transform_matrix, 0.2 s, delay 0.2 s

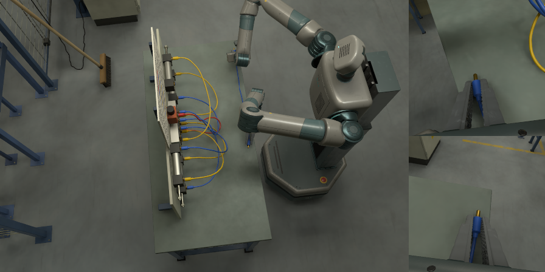R 452 -497 867, 3 -71 -71, -100 -3 0, 15. L 458 89 867, 22 73 -65, 96 -29 0, 15. Base. Camera 706 783 2715, -1 -38 -93, -99 11 -4
right matrix: 0.021 -0.999 0.026 0.452 -0.705 -0.033 -0.708 -0.497 0.709 -0.004 -0.705 0.867; gripper: 0.015
left matrix: 0.187 0.957 0.221 0.458 0.618 -0.290 0.731 0.089 0.764 0.000 -0.645 0.867; gripper: 0.015
base: 0.000 0.000 0.000

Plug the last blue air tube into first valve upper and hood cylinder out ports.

right matrix: 0.037 -0.999 0.038 0.453 -0.705 -0.053 -0.707 -0.495 0.708 0.000 -0.706 0.874; gripper: 0.000
left matrix: 0.196 0.952 0.234 0.459 0.616 -0.306 0.726 0.088 0.763 0.002 -0.646 0.875; gripper: 0.000
